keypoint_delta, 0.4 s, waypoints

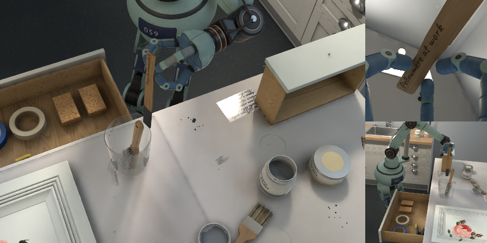R -25 764 600, -82 1 -58, 58 -1 -82, 29, tips 0 -27 133, 17 11 131, -16 11 131. Camera 1290, 4 85 53, 100 -5 0

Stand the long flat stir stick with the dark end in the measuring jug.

R482516498511482484495484508t500504498i499498499m500497500
